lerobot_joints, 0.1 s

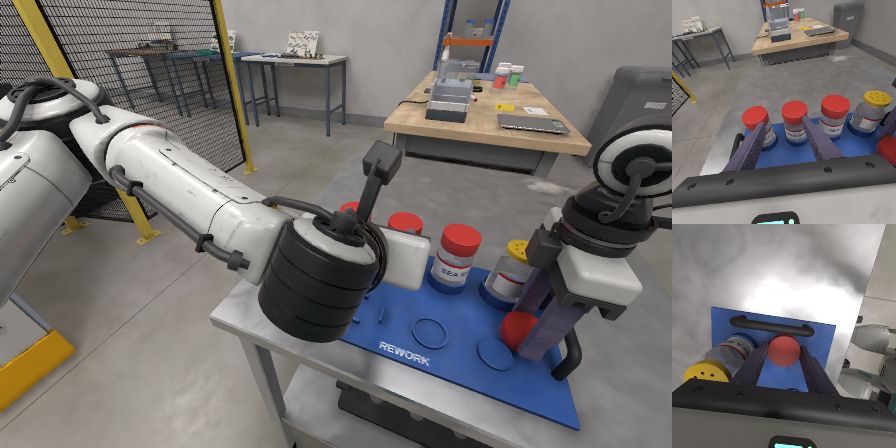R joints 119 34 -115 101 -68 79 -28, 451 -154 40, -1 -1 -100, -100 4 1, 57. L joints 105 28 -96 136 42 -98 104, 484 70 134, 87 -4 -49, -5 -100 -1, 68. Torso joints 206. Base. Camera 152 29 389, 76 27 -60, 34 -94 0
{"right_j1.pos": 118.9, "right_j2.pos": 33.5, "right_j3.pos": -115.1, "right_j4.pos": 101.0, "right_j5.pos": -67.5, "right_j6.pos": 79.1, "right_j7.pos": -27.6, "right_grip.pos": 45, "left_j1.pos": 105.1, "left_j2.pos": 28.3, "left_j3.pos": -95.7, "left_j4.pos": 135.9, "left_j5.pos": 41.7, "left_j6.pos": -97.7, "left_j7.pos": 103.6, "left_grip.pos": 53, "t1.pos": 205.5, "forward.pos": 0.0, "left.pos": 0.0, "turn_left.pos": 0.0}

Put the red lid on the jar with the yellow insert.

{"right_j1.pos": 120.6, "right_j2.pos": 32.6, "right_j3.pos": -113.1, "right_j4.pos": 99.2, "right_j5.pos": -65.3, "right_j6.pos": 82.1, "right_j7.pos": -28.5, "right_grip.pos": 37, "left_j1.pos": 105.1, "left_j2.pos": 28.2, "left_j3.pos": -95.7, "left_j4.pos": 135.9, "left_j5.pos": 41.7, "left_j6.pos": -97.7, "left_j7.pos": 103.6, "left_grip.pos": 53, "t1.pos": 205.6, "forward.pos": -0.3, "left.pos": 0.0, "turn_left.pos": 0.0}
